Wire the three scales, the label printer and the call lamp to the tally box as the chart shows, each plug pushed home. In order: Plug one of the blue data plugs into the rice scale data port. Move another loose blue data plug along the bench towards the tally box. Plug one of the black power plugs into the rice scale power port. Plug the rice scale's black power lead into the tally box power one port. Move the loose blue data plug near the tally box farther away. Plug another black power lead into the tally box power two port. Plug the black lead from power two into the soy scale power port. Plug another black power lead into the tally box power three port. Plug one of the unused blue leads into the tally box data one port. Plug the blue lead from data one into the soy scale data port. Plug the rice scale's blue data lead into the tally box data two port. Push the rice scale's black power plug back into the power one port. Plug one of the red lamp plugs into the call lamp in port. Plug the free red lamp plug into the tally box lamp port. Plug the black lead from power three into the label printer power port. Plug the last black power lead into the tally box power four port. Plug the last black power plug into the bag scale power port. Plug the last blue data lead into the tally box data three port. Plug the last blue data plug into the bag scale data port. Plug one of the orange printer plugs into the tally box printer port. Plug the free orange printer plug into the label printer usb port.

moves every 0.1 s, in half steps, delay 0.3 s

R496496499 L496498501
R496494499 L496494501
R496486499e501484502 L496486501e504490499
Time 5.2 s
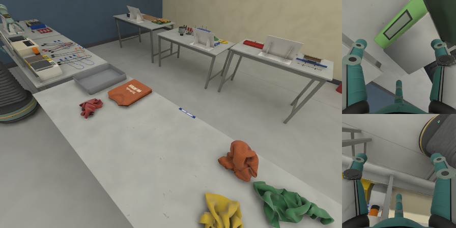C545 R079670600500600500437500578142t500418647i571541647m429541647e043631542 L006667769500600500563500422142t500582647i571459647m429459647e000622775

R498472499e501472502 L498472499e504476499
R498456499e501456502 L498458499e504462499
R498442499e501444504 L498444499e504450499
R496434499e501436504 L498436499e505442496
R496436499e501436504 L498436501e503442497
R496440499e501438502 L496440501e504444499
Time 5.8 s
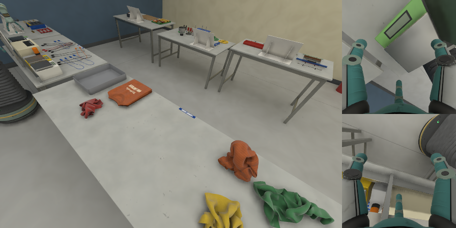C545 R079667600500600500437500578142t500418647i571541647m429541647e043627542 L006664769500600500563500422142t500582647i571459647m429459647e000619775

R498440499e501438502 L496440501e504444499
R498442499e501440502 L496444501e504446499
R498444499e501444502 L496446501e504448499
R496446499e502446501 L496450501e504452499
R496444499e502444501 L498446499e504450499
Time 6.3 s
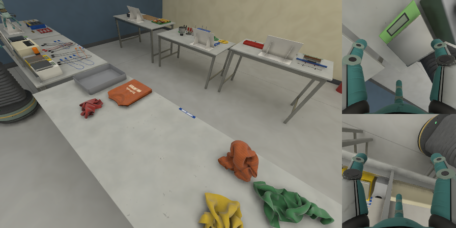C545 R079655600500600500437500578142t500418647i571541647m429541647e043616542 L006652769500600500563500422142t500582647i571459647m429459647e000608775

R496442499e502442501 L498442499e504446499
R496442499e502440501 L498442499e504444499
R496438499e501438502 L496440499e504442499
R496440499e501440502 L496442501e504444499
R496444499e501442502 L496444501e504448499
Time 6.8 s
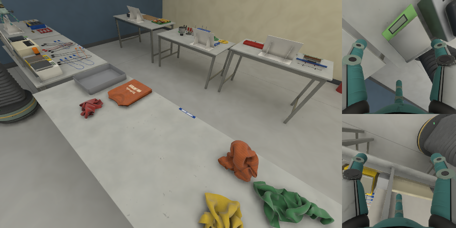C545 R079644600500600500437500578142t500418647i571541647m429541647e043605542 L006641769500600500563500422142t500582647i571459647m429459647e000597775

R498446499e501444502 L496446501e504450501
R498444499e502442501 L496444501e504448501
R498444499e502442501 L496446499e504446501
R496452499e502448501 L496454499e503452503
R496466499 L498466499e504464501
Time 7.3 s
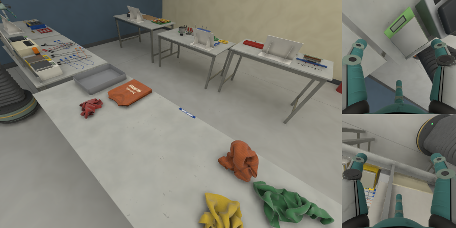C545 R079633600500600500437500578142t500418647i571541647m429541647e043594542 L006630769500600500563500422142t500582647i571459647m429459647e000586775

R496480499
hold
L496496501
L496496501
hold
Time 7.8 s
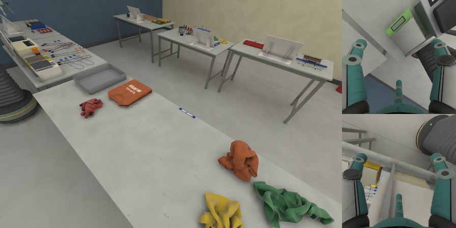C545 R079625600500600500437500578142t500418647i571541647m429541647e043586542 L006622769500600501563500422142t500582647i571459647m429459647e000577775

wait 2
B497500499
B490498497
B480497495
B469496493
B460495490
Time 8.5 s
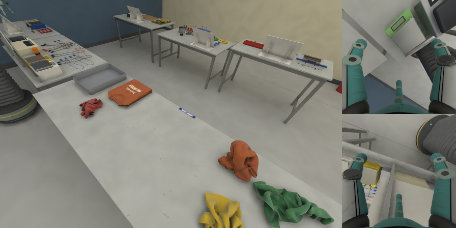C545 R079625600500600500438500578142t500418647i571541647m429541647e043585542 L006622769500600500563500422142t500582647i571459647m429459647e000577775

B452493488
B445492486
B438491485
B434491483
R495496497 B431491483
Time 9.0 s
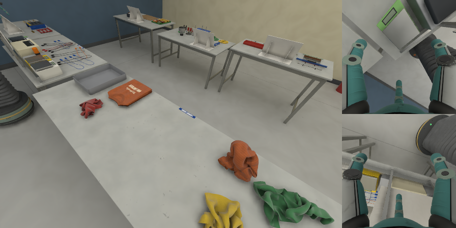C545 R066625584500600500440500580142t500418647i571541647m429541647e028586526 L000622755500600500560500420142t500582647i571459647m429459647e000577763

B429491482
B429491482
B430491482
B433491483
B437491484
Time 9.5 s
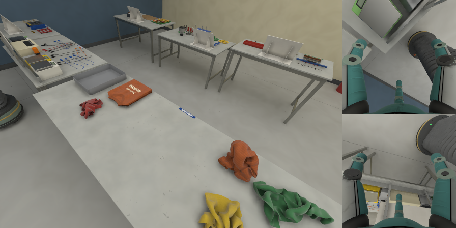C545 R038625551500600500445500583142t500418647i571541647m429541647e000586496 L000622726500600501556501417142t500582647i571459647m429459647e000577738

B442492486
B449493487
B457494489
B466495491
B475496494
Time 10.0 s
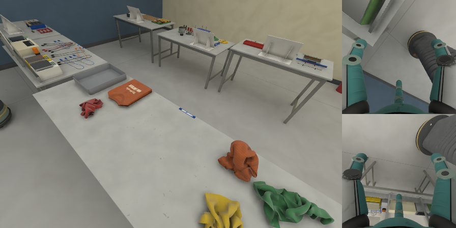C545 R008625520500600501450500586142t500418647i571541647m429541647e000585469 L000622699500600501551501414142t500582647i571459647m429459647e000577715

B485498496
hold
B502496495
B508490488
B514483480
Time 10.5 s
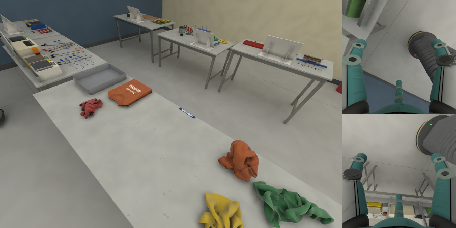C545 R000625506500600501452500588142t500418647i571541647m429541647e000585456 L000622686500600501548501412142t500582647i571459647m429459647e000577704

B518477473
B522470466
B526465459
B530459453
B533454447
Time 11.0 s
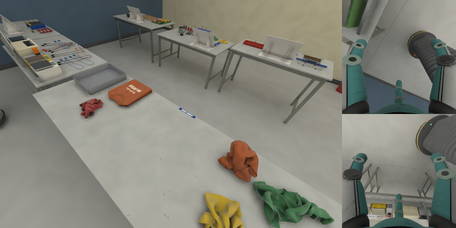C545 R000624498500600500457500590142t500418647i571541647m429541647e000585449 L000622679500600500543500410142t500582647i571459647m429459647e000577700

B536450442
B538447438
B540443435
B542441432
B543440430
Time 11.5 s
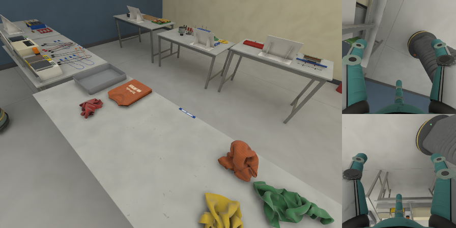C545 R005625463500600500473500596142t500418647i571541647m429541647e000585423 L005622647500600500527500404142t500582647i571459647m429459647e000577679

B542439430
B542439430
B542440431
B541442433
B539444436
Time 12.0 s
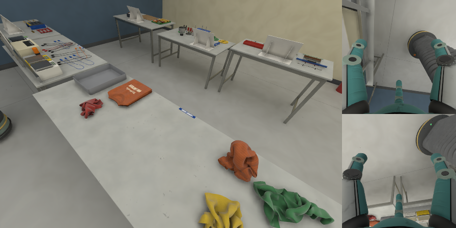C545 R007625412500600500498500600142t500418647i571541647m429541647e000586388 L052622591500600500503500400142t500582647i571459647m429459647e000577638

B537447440
B535451444
B532456449
B528462455
B524467461
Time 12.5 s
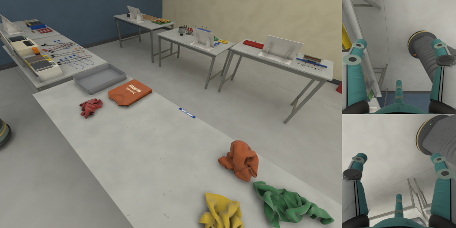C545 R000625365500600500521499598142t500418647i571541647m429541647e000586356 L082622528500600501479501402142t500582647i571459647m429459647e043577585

B520473468
B516479475
B511486483
B506492491
B503498497
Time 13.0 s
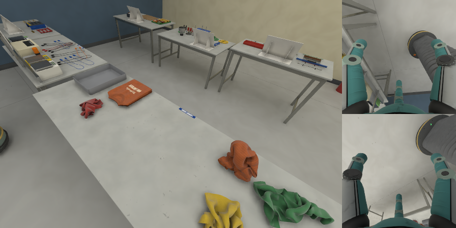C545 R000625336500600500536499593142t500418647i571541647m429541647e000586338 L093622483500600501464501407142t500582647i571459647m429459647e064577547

B503500500
B505501500
B509500499
B512500498
B515500497
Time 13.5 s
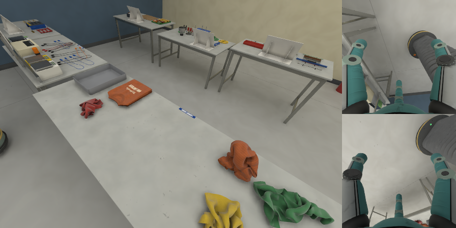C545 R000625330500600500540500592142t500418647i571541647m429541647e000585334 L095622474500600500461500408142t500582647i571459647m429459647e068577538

B518500497
B521500496
B524500496
B527500495
B530500495
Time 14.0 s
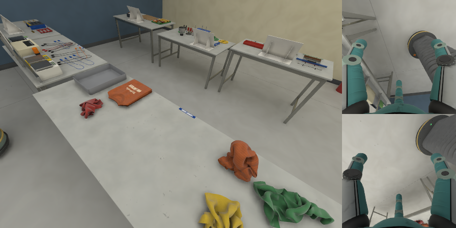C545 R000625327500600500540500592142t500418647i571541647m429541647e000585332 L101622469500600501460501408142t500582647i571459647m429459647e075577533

B532500494
B535500494
B537500493
B540500493
B542500493
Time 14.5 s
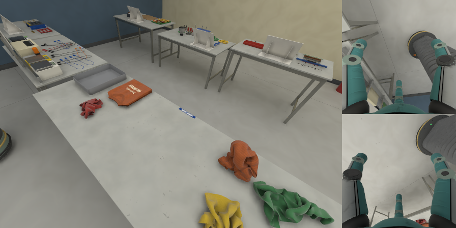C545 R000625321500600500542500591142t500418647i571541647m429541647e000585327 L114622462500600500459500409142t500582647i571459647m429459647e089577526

B544500493
B546500492
B549500491
B551500491
B552500491
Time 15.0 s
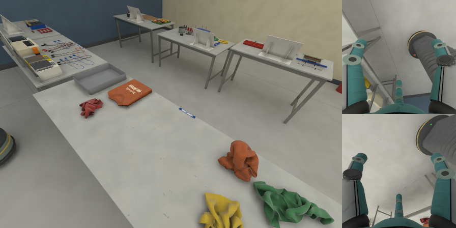C545 R010625312500600500544500590142t500418647i571541647m429541647e000585319 L133622449500600500456500410142t500582647i571459647m429459647e109577514

B553499490
B555499490
B557500490
B558500490
B559500489
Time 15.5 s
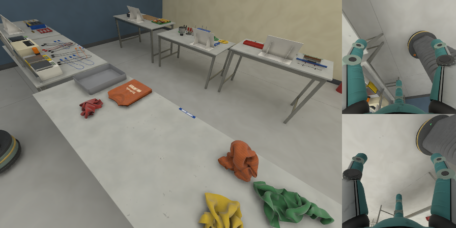C545 R029625299500600500547500588142t500418647i571541647m429541647e000585309 L157622433500600500453500412142t500582647i571459647m429459647e135577498

B559499489
B560499489
B561500490
B561500490
B561499489
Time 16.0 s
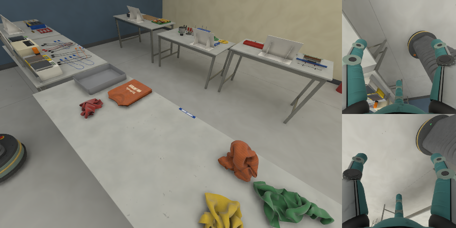C545 R050625284500600500550500586142t500418647i571541647m429541647e000585296 L183622413500600500450500413142t500582647i571459647m429459647e163577479

B562499489
B562500489
B561500489
B561500489
B560500489
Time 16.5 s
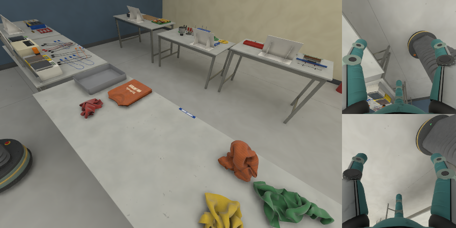C545 R072625267500600500554500584142t500418647i571541647m429541647e006585282 L209622391500600500447500415142t500582647i571459647m429459647e192577458

B559499489
B559499490
B558500490
B557500490
B555500490
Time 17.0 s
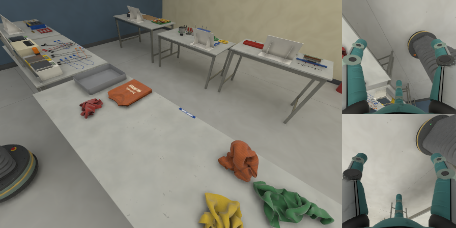C545 R093625250500600500557500582142t500418647i571541647m429541647e027586268 L234622368500600500443500418142t500582647i571459647m429459647e220577435

B554500491
B552500491
B550499491
B548499491
B547500492
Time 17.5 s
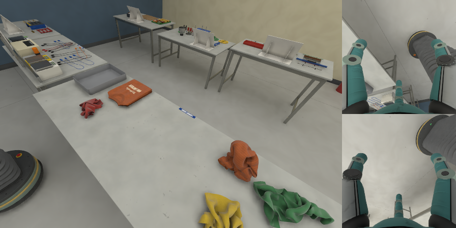C545 R112625233500600500560500580142t500418647i571541647m429541647e046586253 L257622346500600500440501420142t500582647i571459647m429459647e246577414

B545500492
B543500492
B540500493
B538500493
B535500494
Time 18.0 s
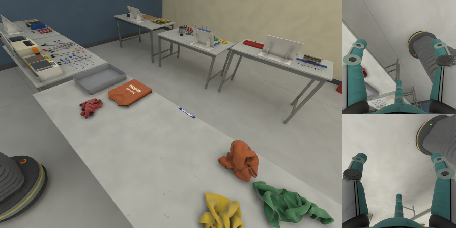C545 R127625218500600500562500578142t500418647i571541647m429541647e062586240 L276622326500600500438501422142t500582647i571459647m429459647e267577395

B532500494
B529500495
B527500495
B525500496
B522500496
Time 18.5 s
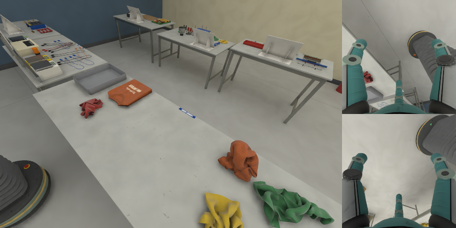C545 R138625206500600500564500577142t500418647i571541647m429541647e074586230 L290622311500600500436501423142t500582647i571459647m429459647e282577380

B518500497
B515500497
B512500498
B509500498
B506500499
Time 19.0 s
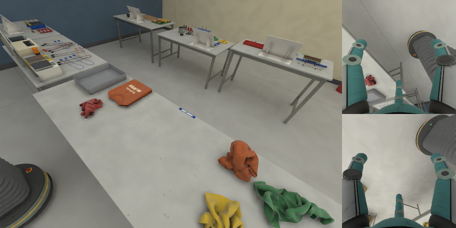C545 R146625198500600500565500576142t500418647i571541647m429541647e082586223 L299622301500600500435500424142t500582647i571459647m429459647e292577370

hold
hold
hold
R510508499501484496500t500502500i499499500m501499500 L513538524487506506500t500498500i498501500m502501500
R523520494502470491500t500510500i492495500m509495500 L526578543475512513500t500490500i491505500m509505500
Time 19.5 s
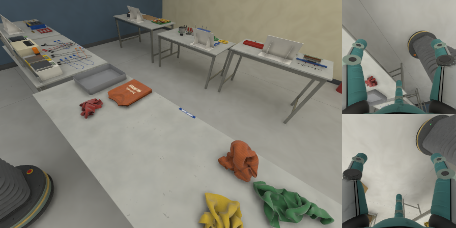C545 R148625196500600500566500575142t500418647i571541647m429541647e084586221 L302622297500600500434500424142t500582647i571459647m429459647e296577366

R537530490502458485500t500512500i490494500m510494500 L531610562464514518500t500488500i490506500m510506500
R544532492502454483500t500511500i490495500m509495500 L527614567456512520500t500489500i490506500m510506500
R546532494501452479500t500507499i491495499m509495499 L515604569454506521500t500492500i491505500m509505500
R544532492500452477500t500506500i491495500m509495500 L503590565451500519500t500494500i490506500m510506500
R545534492499454475500t500505500i491495500m509495500 L492574562453494519500t500495500i490506500m510506500
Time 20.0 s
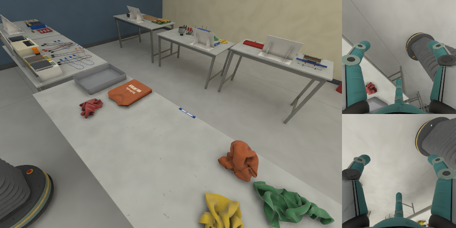C545 R151628195504600501556497583130t500427647i564536647m437536647e085586220 L304631301495599491431490428131t500573647i563463647m437463647e298587376

R549534491499456473500t500506500i490494500m510494500 L487560558453488517500t500495500i490506500m510505500
R554534492498458471500t500507500i490494500m510494500 L486550554453482517500t500493500i490506500m510506500
R556532493496458470500t500508500i490494500m510494500 L486542554455478516500t500492500i490506500m510506500
R557530495495460468500t500508500i490494500m510494500 L488532553456474514500t500492500i490506500m510506500
R559526494492462465500t500508500i490494500m510494500 L490524555458472512500t500492500i490506500m510506500
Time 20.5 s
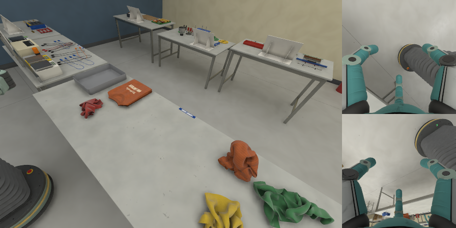C545 R161635193517598505526490596103t500437647i550529647m450529647e087588219 L305649313482590460434459437102t500563647i549472647m451472647e295607403

R560526492492464463500t500508500i490494500m511494500 L492516554461468511500t500491500i489506500m510506500
R561526489489466461500t500508500i489494500m511494500 L494510553463466508500t500491500i489506500m511506500
R562524485487470460500t500511500i489494500m511494500 L499506556465462508500t500489500i489506500m511506500
R563524481485474459500t500512500i489494500m511494500 L501502558466460505500t500488500i489506500m511506500
R561522473480478458500t500512500i489494500m511494500 L505500565468458505500t500488500i490506500m510506500
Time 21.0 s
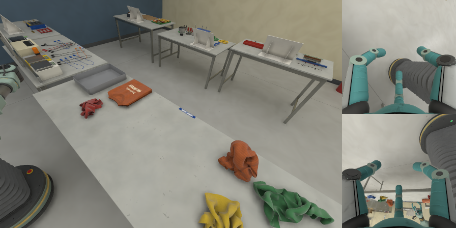C545 R173641192536593510496491600072t500449647i536520647m464520647e089590217 L303656322484572433450435442071t500551647i535480647m465480647e284612426

R559522467478482456500t500512500i495497500m505497500 L508496568472456503500t500487500i495503500m505503500
R555520458473486455500t500512500i495497500m505497500 L511494572474454503500t500487499i496502499m504503499
R550520449470492458500t500512500 L512492575478454502500t500495499i497501499m503502499
R542522441464498460500t500507497i488493495m512493495 L513494579480452501500t500492497i487507495m513507495
R534522433461504465500t500503500i499499500m501500500 L515494585484450500500t500497500i499501500m501500500
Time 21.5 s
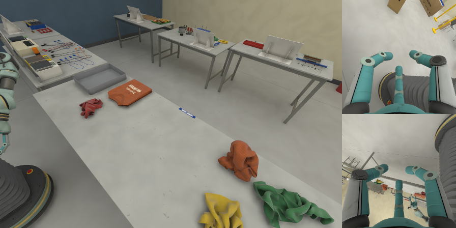C545 R187646187558581509477506597038t500466647i521512647m479512647e091592216 L304657333501555416468421448038t500533647i520488647m479488647e272603442

R521526424459510470500t500502500e509512494 L514496589485448500500t500497501i502499501
R508528417456514475500i505503502m495503502e512506492 L516492583485450500500t500498501
R495530412455518481500e512504492 L528472542481456499500t500495498i494504497m507504497
R483532414455522487500 L547450489475462499500t500499500i501499500m499499500
R480528418454524492500 L562432446471466500500m498499501
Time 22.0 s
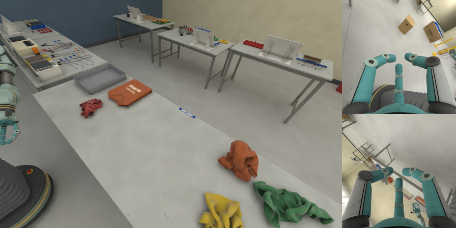C545 R196650175577564494479533592024t500477646i516509646m484509646e092595214 L308655348529543415485414451023t500523646i515491646m484491646e258598453

R487518431455522494500 L570426421469464502500
R524488465458516489500 L568434415473462507500
R563454502460510482500 L562448415477458515500
R594428534459508480500 L547474423487458522500
R600422556461510486500 L532496427495460528500
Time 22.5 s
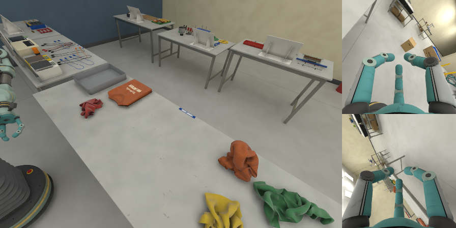C545 R194656158579550466495561579027t500479646i519511647m482511647e094596213 L318646348552530420497407463025t500521646i517490646m483490646e256605454

R585442574464514504500 L512522437505466534500
R559470588469516523500 L491540442514472538500
R529502592477512537500 L468554451523480539500
R504522590483506546500 L449560456528486540500
R486534587491500550500e586434518 L434562464531494539500
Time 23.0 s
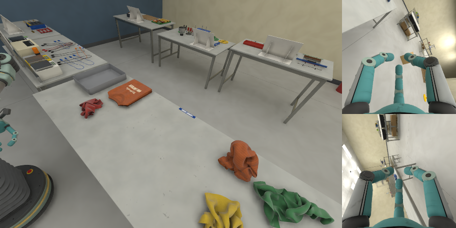C545 R210645162580532450506579560027t500479646i519511647m482511647e112580209 L328641332567533434520406474027t500522646i518489646m482489647e275605438

R475538583495492551500e559454517 L428558470533500537500e548478425
R471538583497486551500e537466515 L443540480526502526500
R468538581499482548500e528472513
R466536580498478546500e522478511 L485506498
R465530576499476544500e515482510
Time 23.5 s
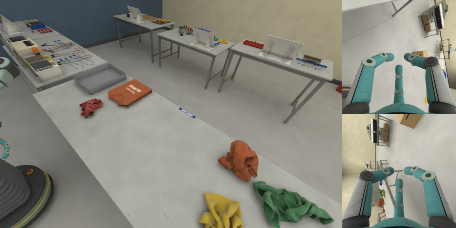C545 R213649179567547443484585551027t500479646i519511647m482511647e131564211 L319654324560560448546420461027t500522646i518489646m482489647e287602423

R473520555498482532500
hold
hold
R497500503501498502500
hold
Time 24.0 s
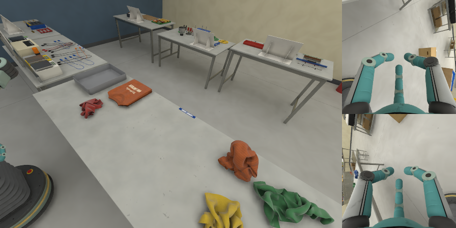C545 R206656194557566451453576545027t500479646i519511647m482511647e134559213 L314657322556567452551426455027t500522646i518489646m482489647e289601419

hold
hold
hold
hold
R497496503 L496496501
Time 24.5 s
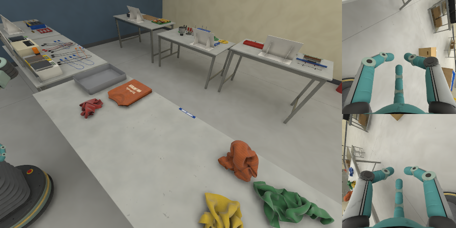C545 R206657196556567452449574544027t500479646i519511647m482511647e135559214 L314657322556568452551426455027t500522646i518489646m482489647e289600419

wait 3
R498496501 L498496501
hold
hold
Re490512494
Re467530486
Re445550480
Re435564476
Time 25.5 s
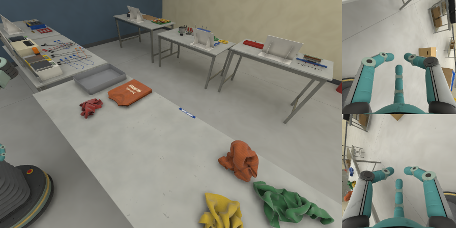C545 R206657196556567452449574544027t500479646i519511647m482511647e135558214 L314657322556567452551426456027t500522646i518489646m482489647e289600419

Re432572477
Re437576480
Re439580483
R499498502e446580486
Re451580488
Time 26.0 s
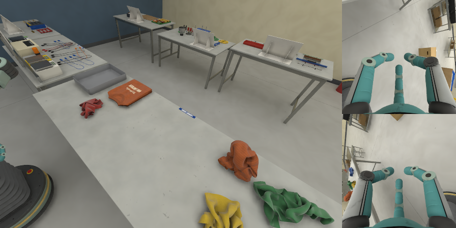C545 R206657196556567452449574544027t500479646i519511647m482511647e125567210 L314657322556567452551426455027t500522646i518489646m482489647e289600419

Re456578491
Re461574494
Re468568496
hold
hold
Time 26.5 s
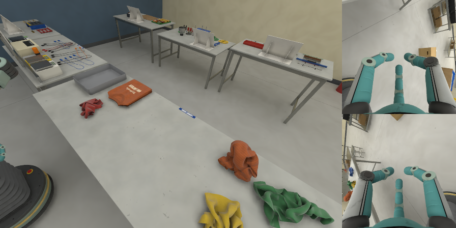C545 R206657196556567452449574544027t500479646i519511647m482511647e114583208 L314657322556567452551426455027t500522646i518489646m482489647e289600419

R498496501
hold
hold
hold
B501500500
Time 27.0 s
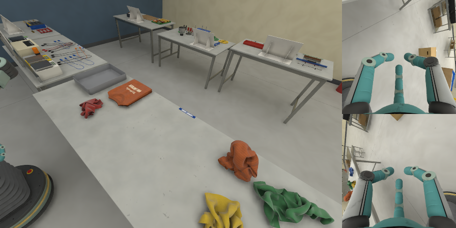C545 R206657196556567452449574544027t500479646i519511647m482511647e109591207 L314657322556567452551426455027t500522646i518489646m482489647e289600419

B503500500
R498498501 B507500500
B510500500
B513500500
B516500500
B519499500
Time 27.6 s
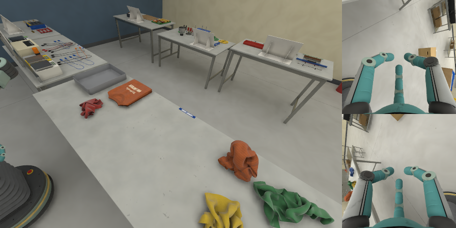C545 R207656195556567452449574544027t500479646i519511647m482511647e110591207 L315657321556567452551426456027t500522646i518489646m482489647e290600418

B522499500
B525499499
B528500499
B531500500
B534499500
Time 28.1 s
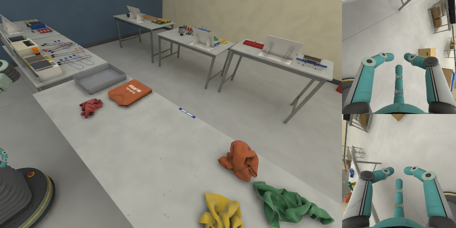C545 R214657189556567452449574544027t500479646i519511647m482511647e117591201 L323657315556567452551426455027t500522646i518489646m482489647e296600412

B537499500
B539499499
B541499499
B544499499
B546499500
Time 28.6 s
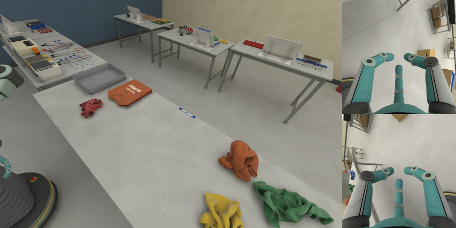C545 R227657177556567452449574544027t500479646i519511647m482511647e129591190 L336657303556567452551426455027t500522646i518489646m482489647e309600401

B548499500
B550499500
B553499499
B554499499
B556499499
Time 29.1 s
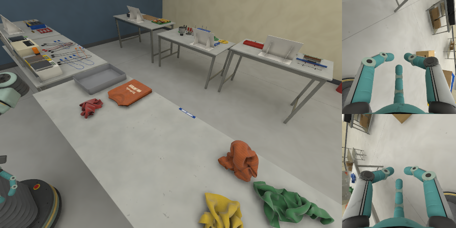C545 R244657161556567452449574544027t500479646i519511647m482511647e145591174 L353657287556567452551426455027t500522646i518489646m482489647e326600385

B557499499
B559499499
B560499500
B561499500
B561499499
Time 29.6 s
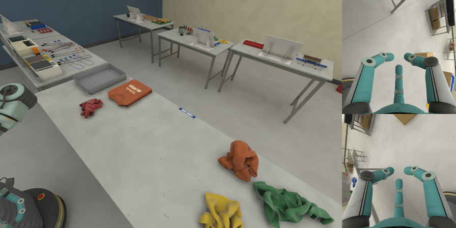C545 R265657141556567451450574545027t500479646i519511647m482511647e166591155 L374657267556567452550426455027t500522646i518489646m482489647e347600365

B562499499
B563498499
B564498499
B564499499
B564499500
